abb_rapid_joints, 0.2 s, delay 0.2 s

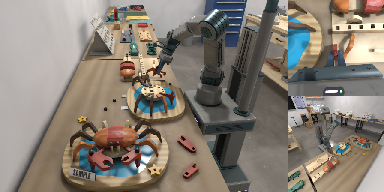R joints 116 -37 59 143 60 61 -92, 340 -144 62, 38 -1 -93, -1 -100 1, 10. Torso joints 393. Base. Camera 594 1050 593, -12 -86 -50, -99 14 0
MoveAbsJ [115.8,-36.8,58.7,143.0,60.1,61.2,-92.2], vmax, fine, tool0;
g_MoveTo 10.3;
Set_torso [393.0];
Set_base [0.0,0.0,0.0];

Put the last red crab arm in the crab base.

MoveAbsJ [112.9,-41.0,49.2,135.1,52.9,73.4,-84.5], vmax, fine, tool0;
g_MoveTo 0.3;
